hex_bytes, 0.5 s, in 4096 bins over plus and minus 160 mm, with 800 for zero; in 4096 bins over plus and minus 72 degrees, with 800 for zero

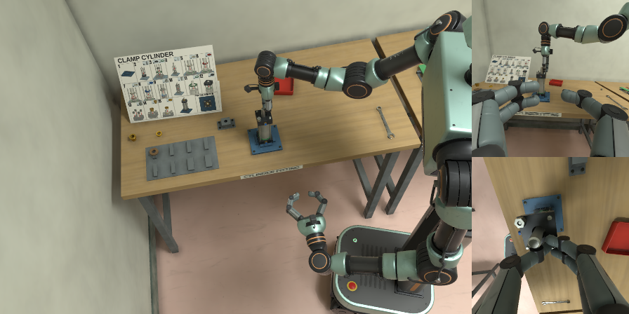R 12 1274 1052, 0 100 0, -6 0 100, 0, tips 0 -6 144, 12 1 144, -12 8 147. L 112 1237 650, -17 -11 98, 99 0 17, 29, tips 0 24 129, 12 -23 131, -12 -23 131. Base. Camera 2317, -7 84 54, 100 9 0

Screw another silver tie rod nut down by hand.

800800800800800800FFF800800800800800800800800800800800800800800800C52800800800800800800800800800800800800
